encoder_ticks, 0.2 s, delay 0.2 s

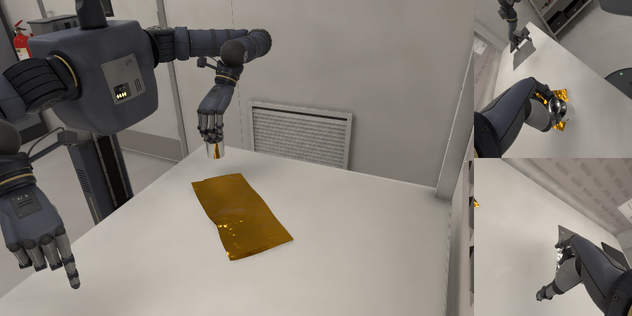R joints 124 107 -118 129 -120 73 -134, 402 -461 973, 0 0 -100, 94 -34 0, 72, tips 15 -12 123, 15 106 124, 6 44 74, -10 40 66, -21 39 60. L joints 82 43 -80 123 99 -61 -18, 376 36 978, 0 0 -100, 9 100 0, 29, tips 13 -25 124, 20 -66 125, 4 -73 127, -12 -62 122, -27 -64 110. Torso joints 669. Camera 884 -657 1381, -46 74 -49, 87 49 -8
3457,3262,709,3517,680,2881,523,72,15,-12,123,15,106,124,6,44,74,-10,40,66,-21,39,60,2983,2541,1136,3447,3170,1349,1840,29,13,-25,124,20,-66,125,4,-73,127,-12,-62,122,-27,-64,110,669

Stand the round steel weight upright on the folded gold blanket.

3457,3264,710,3517,680,2880,522,72,15,-12,123,15,106,124,6,44,75,-10,40,66,-21,39,60,3006,2406,1117,3301,3094,1366,1954,14,17,-57,112,20,-48,119,5,-58,122,-12,-62,122,-27,-64,110,669
